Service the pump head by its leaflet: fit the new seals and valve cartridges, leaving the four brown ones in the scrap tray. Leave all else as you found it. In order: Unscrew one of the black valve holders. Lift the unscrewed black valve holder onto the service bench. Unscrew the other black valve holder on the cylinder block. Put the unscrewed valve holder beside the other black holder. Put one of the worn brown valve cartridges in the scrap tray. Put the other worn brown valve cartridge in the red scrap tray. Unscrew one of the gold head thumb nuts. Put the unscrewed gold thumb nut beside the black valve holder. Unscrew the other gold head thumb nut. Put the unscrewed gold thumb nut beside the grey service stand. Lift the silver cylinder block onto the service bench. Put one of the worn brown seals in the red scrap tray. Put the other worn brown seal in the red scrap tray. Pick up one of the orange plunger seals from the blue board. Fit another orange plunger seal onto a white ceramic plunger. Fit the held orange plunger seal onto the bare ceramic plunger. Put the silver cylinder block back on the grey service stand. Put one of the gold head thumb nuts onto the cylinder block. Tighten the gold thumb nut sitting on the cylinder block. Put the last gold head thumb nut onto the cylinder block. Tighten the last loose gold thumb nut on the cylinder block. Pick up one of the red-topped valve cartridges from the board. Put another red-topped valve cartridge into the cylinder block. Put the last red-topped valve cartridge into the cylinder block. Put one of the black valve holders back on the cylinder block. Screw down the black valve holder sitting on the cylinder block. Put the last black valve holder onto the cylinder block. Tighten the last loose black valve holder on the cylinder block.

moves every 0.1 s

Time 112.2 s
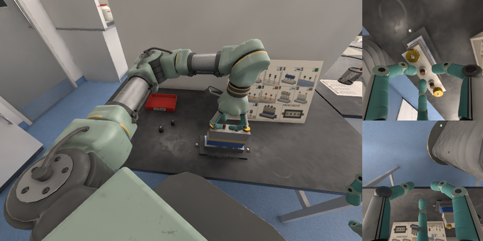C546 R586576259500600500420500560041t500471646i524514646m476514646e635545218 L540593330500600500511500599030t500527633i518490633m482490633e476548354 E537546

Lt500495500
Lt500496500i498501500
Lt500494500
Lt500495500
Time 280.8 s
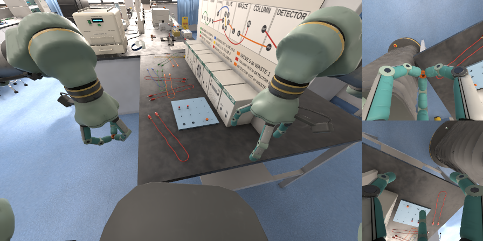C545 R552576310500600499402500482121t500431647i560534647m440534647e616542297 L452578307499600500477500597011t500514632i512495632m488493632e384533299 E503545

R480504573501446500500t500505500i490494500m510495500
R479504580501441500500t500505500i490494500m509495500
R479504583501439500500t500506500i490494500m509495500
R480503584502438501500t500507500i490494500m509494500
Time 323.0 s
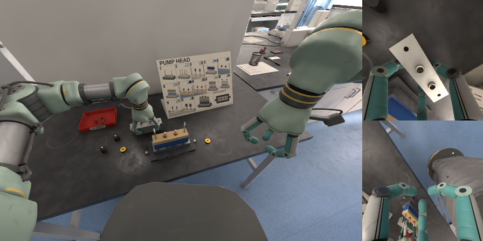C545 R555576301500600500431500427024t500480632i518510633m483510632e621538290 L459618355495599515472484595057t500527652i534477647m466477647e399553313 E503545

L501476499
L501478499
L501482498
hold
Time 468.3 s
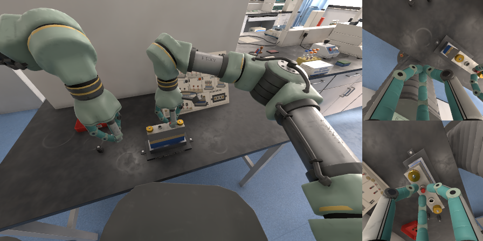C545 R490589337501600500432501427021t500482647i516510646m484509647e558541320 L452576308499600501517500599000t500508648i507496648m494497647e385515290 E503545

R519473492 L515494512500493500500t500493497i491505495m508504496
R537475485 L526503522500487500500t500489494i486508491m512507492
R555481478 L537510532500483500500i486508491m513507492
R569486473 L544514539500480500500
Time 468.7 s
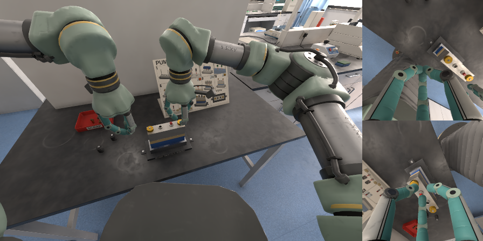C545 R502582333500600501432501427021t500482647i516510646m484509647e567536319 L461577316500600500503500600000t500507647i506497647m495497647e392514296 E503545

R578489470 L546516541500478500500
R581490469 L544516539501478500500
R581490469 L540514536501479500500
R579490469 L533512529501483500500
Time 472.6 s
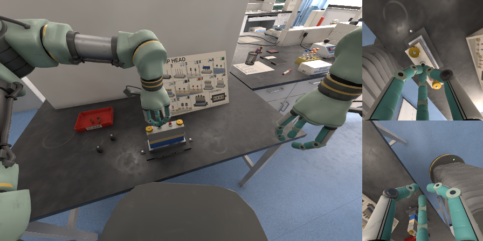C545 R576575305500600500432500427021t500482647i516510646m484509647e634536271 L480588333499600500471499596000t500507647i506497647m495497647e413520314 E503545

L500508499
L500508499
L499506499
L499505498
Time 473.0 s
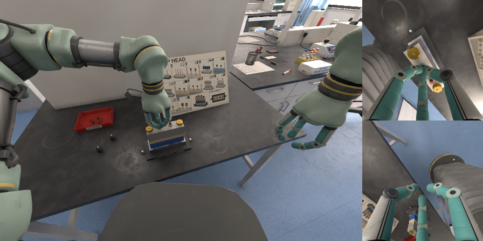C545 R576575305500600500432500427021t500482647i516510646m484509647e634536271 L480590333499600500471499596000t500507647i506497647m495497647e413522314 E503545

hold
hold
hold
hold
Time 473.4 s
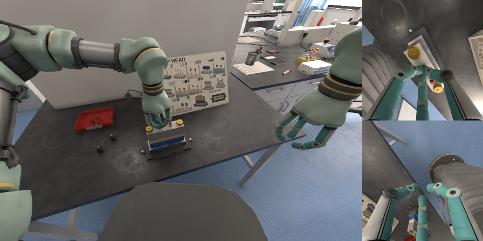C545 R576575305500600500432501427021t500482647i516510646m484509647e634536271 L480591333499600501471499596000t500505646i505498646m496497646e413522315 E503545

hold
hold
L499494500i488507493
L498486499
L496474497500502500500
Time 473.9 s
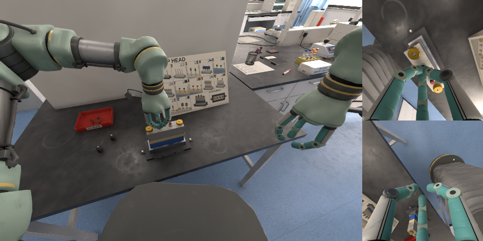C545 R576575305500600500432500427021t500482647i516510646m484509647e634536271 L480591333499600500471499596000t500506646i505498646m496497646e413521314 E503545

R499498498 L489466491500504500500
L473470480500507500500
L455478467500510500500e456488470
L441486457500512499500t500490495i486507492e442494461
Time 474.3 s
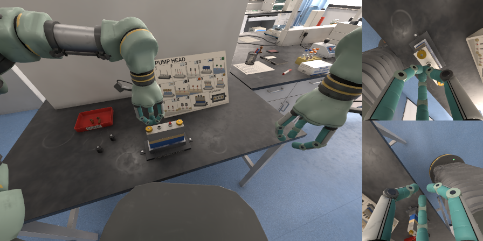C545 R576575305500600500432500427021t500482647i516510646m484509647e634536271 L475582330499600500476499597000t500507647i506498647m495497647e406516308 E503545

L434490451500513500500
L432491448500513500500
L432490448499514500500
L432490448499514500500
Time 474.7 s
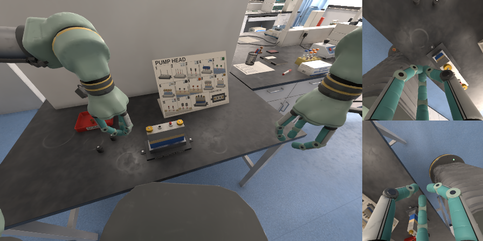C545 R576575305500600500432500427021t500482647i516510646m484509647e634536271 L452578313500600501492499600000t500507647i506497647m495497647e385516292 E503545

L432491448499514501500
L434492449500513501500
L439493453500512501500
L449495461499510501500
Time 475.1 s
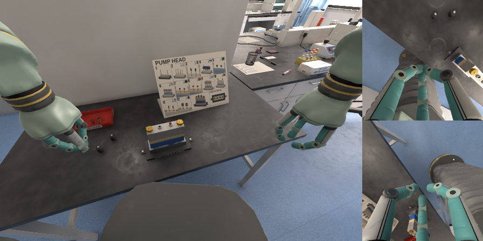C545 R576575305500600500432500427021t500482647i516510646m484509647e634536271 L431575297500600501507499600000t500507647i506497647m495497647e366525270 E503545

L461497469499508501500
L476499481
L488499490
hold
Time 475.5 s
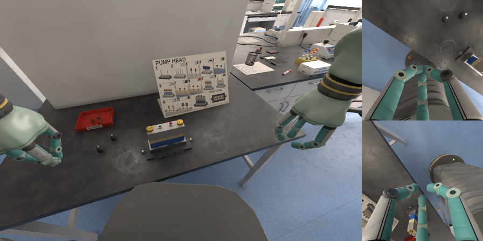C545 R576574305501600500432501427021t500482647i516510646m484509647e634536272 L421575290500600501514499599000t500507647i506497647m495497647e360533259 E503545

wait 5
L501499499
hold
hold
hold
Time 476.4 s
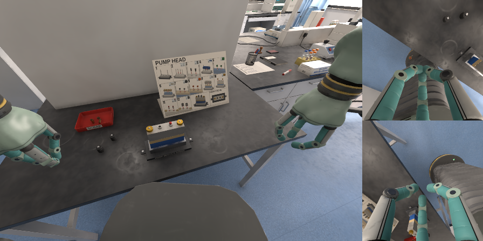C545 R576575305501600500432501427021t500482647i516510646m484509647e634536271 L420575289499600501513500599000t500507647i506497647m495497647e360533259 E503545

hold
B495500500
B485500500
B473500500
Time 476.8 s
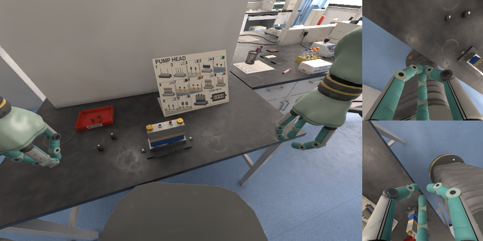C545 R576575304501600500432500427021t500482647i516510646m484509647e634536270 L420575288499600500514500599000t500507647i506497647m495497647e360533258 E503545

B463500500
B453500500
B445500500
B439500501
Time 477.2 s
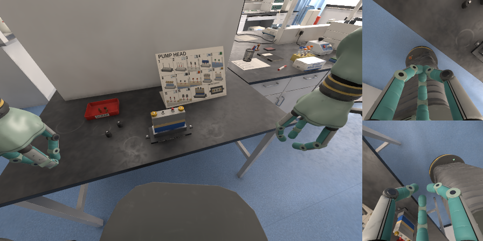C545 R576574305501600500432501427021t500482647i516510646m484509647e635536274 L420575289499600501513500599000t500507647i506497647m495497647e360533261 E503545

B435500501
B433500500
B432500500
B432500500
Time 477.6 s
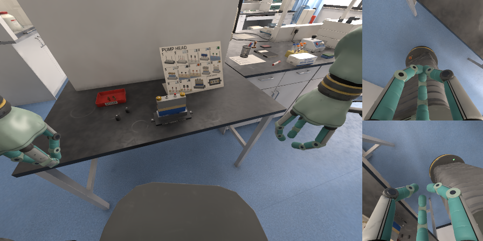C545 R576574305501600500432501427021t500482647i516510646m484509647e635536275 L420575289499600501514500599000t500507647i506497647m495497647e360533262 E503545

B434500500
B439500500
B446500501
B454500501
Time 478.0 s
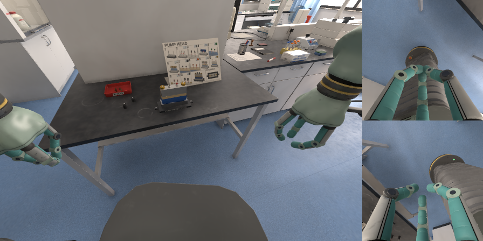C545 R576574306501600501432501427021t500482647i516510646m484509647e634536275 L421575290499600501514499599000t500507647i506497647m495497647e360533263 E503545

B464500500
B474500500
B485500500
hold
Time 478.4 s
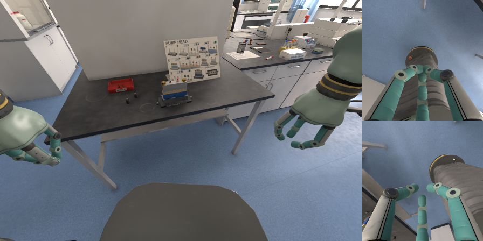C545 R576574306501600501432501427021t500482647i516510646m484509647e634536273 L421575290499600501514499599000t500507647i506497647m495497647e360533261 E503545

hold
hold
hold
hold
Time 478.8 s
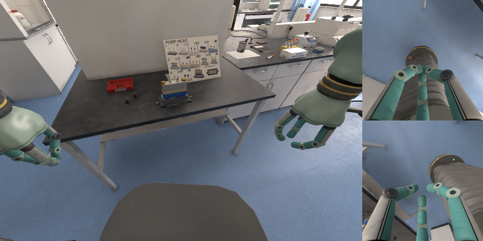C545 R576575305501600500432500427021t500482647i516510646m484509647e634536271 L420575289499600500514500599000t500507647i506497647m495497647e360533258 E503545

hold
hold
hold
hold
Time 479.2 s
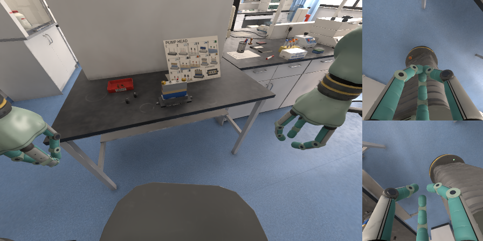C545 R576575305501600500432501427021t500482647i516510646m484509647e634536271 L421575289499600501514500599000t500507647i506497647m495497647e360533259 E503545

hold
hold
hold
R500502499e500503501 L500502499e500503501
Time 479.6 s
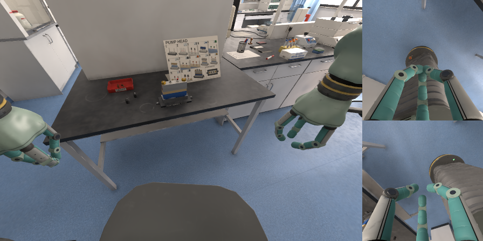C545 R576575305501600500432501427021t500482647i516510646m484509647e634536271 L421575289499600501514500599000t500507647i506497647m495497647e360533259 E503545

R500508499e500509501 L500508499e500509501
R500517499e500518501 L500517499e500517501
R500525499e500525501 L500525499e500524501
R500529499e500529501 L500530499e500528501
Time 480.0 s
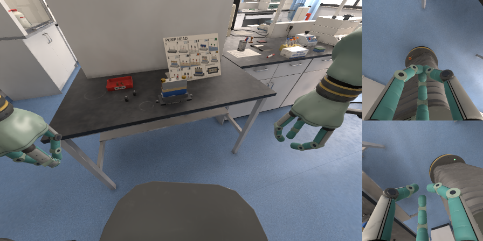C545 R576576305501600500432500427021t500482647i516510646m484509647e634536272 L420576289499600501514500599000t500507647i506497647m495497647e360533259 E503545

R500530499e500529501 L500530499e500528501
R500526499e500527501 L500526499e500526501
R500524499e500525501 L501524499e501524501
R500525499e500526501 L501525498e501525501
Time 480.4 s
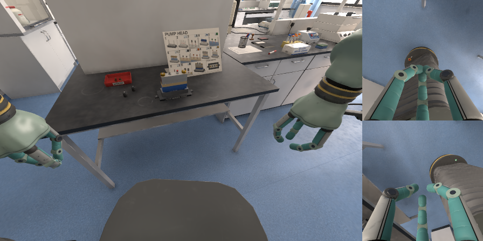C545 R576576305501600500432501427021t500482647i516510646m484509647e634536272 L420577289499600501514500599000t500507647i506497647m495497647e360533259 E503545

R500525499e499526501 L501524498e501526501
R500526499e500528501 L500526499e500528501
R500526499e500528501 L500526499e500527501
R500523499e499526501 L500523499e501525501
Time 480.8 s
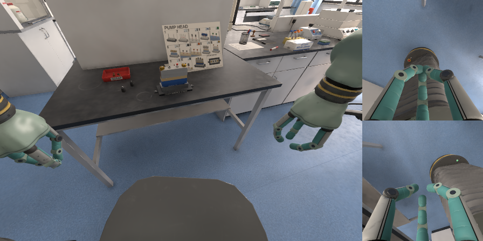C545 R576576305501600500432501427021t500482647i516510646m484509647e634536272 L421577289499600501514500599000t500507647i506497647m495497647e360533259 E503545

R500516499e499520501 L500516499e501520501
hold
hold
hold
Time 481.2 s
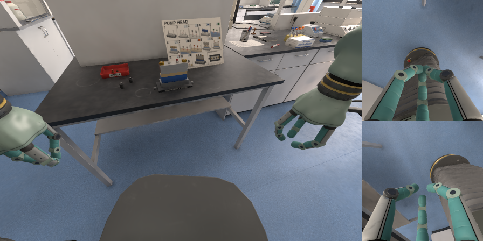C545 R576574305501600500432501427021t500482647i516510646m484509647e634536272 L421575289499600500513500599000t500507647i506497647m495497647e360533259 E503545

hold
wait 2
L501501499499501499500
L502502499
L504504499497502498500
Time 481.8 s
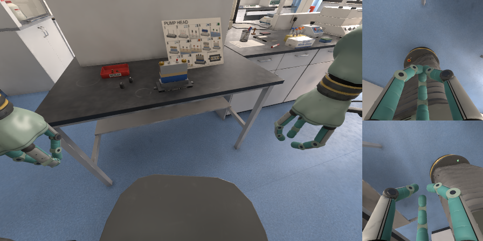C545 R576575305501600500432501427021t500482647i516510646m484509647e634536272 L421576289500600500514500599000t500507647i506497647m495497647e360534259 E503545

L506506498496502497500
L508508498495503496500
L509509498495504494500
L511511497494505493500
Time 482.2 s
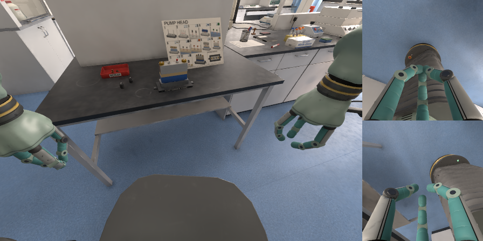C545 R576575305501600500432501427021t500482647i516510646m484509647e634536272 L423578289504600494518505598000t500507647i506497647m495497647e360534260 E503545

L512512497493505492500
L514514496491505491500
L516515496490505489500
L518516495490505488500e501513509
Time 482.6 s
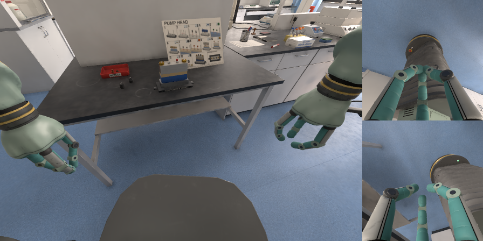C545 R576575305501600500432501427021t500482647i516510646m484509647e634536272 L428583288514598484525513596000t500507647i506497647m495497647e360537262 E503545

L520517494489504486500
L522518493489503485500
L523518493488503484500
L524518492487502483500
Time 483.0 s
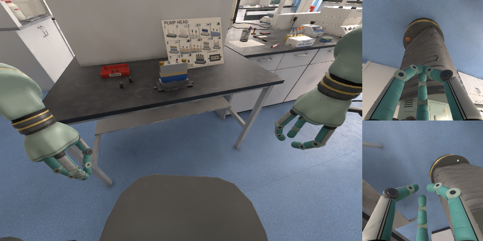C545 R576574305501600500432501427021t500482647i516510646m484509647e634536272 L436589285528591470531520593000t500507647i506497647m495497647e360541264 E503545

L526518492487500482500e500518507
L527518492486498481500e499522506
L528518493486496480500
L528517494486494480500
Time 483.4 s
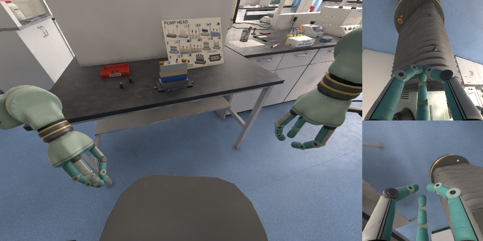C545 R576574305501600500432501427021t500482647i516510646m484509647e634536272 L445595283547577458535528589000t500507647i506497647m495497647e360547266 E503545

L528517496486491480500
L527518497486489481500
Re500501501 L526519500486486481500e499523499
L524521501486484483500e499526496
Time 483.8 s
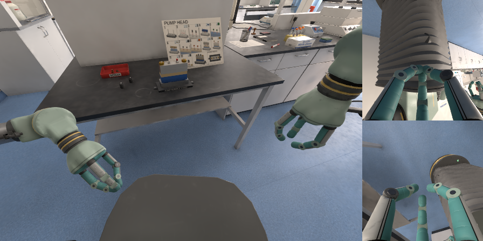C545 R576575305501600500432501427021t500482647i516510646m484509647e634536272 L455600282567558453531535588000t500507647i506497647m495497647e360553267 E503545

L522523504485481484500
L520526505485479486500
L517529507485477489500
L513534508485476492500
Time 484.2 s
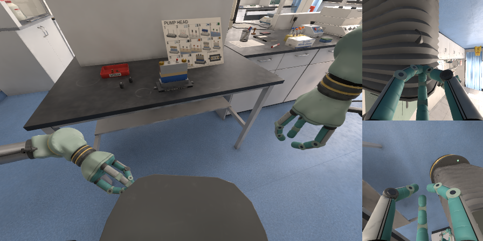C545 R576575305501600500432501427021t500482647i516510646m484509647e634536272 L462608285584539463517547587000t500507647i506497647m495497647e360561266 E503545

L509539508485474494500e499523489
L504545506485473497500
L499551504485473501500
L494556500484473504500
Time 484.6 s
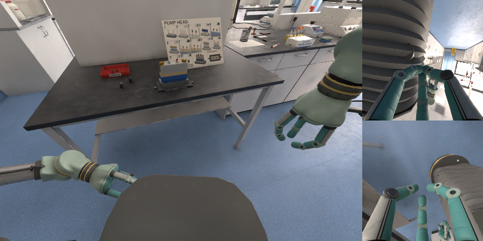C545 R576574305501600500432501427021t500482647i516510646m484509647e634536272 L463623287593531483494561579000t500507647i506497647m495497647e360568262 E503545

L489561496484473508500
L484565489484474511500
L478568483484476514500
L474570475484478516500
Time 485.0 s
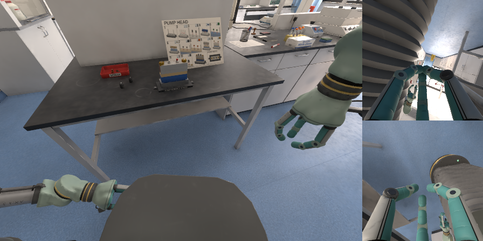C545 R576574305501600500432501427021t500482647i516510646m484509647e634536272 L458644285591540503466572561000t500507647i506497647m495497647e359573258 E503545

L470572467486480519500
L468572460489484522500
L466573453493490525500
L466572448499497527500
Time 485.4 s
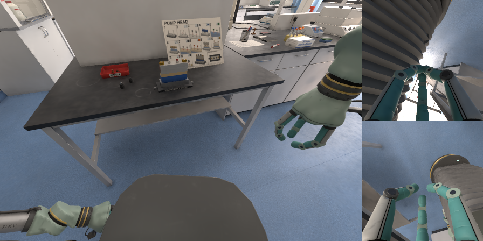C545 R576574306501600500432501427021t500482647i516510646m484509647e634536272 L447669273578562511441567545000t500507647i506497647m495497647e359577252 E503545

L469569445504505529500
L472563445508513529500e506525486
L476555448511519528500e508526488
L479549450512524526500e509527488
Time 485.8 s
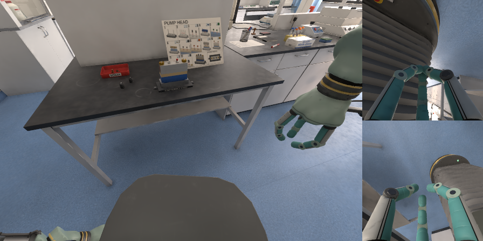C545 R576574306501600500432501427021t500482647i516510646m484509647e634536272 L439688258560580510431545556000t500507647i506497647m495497647e361585246 E503545

L482542453512527525500e510527487
L484536456511528523500e510526487
L486531459510529521500e510524486
L488526462508529520500e511523486
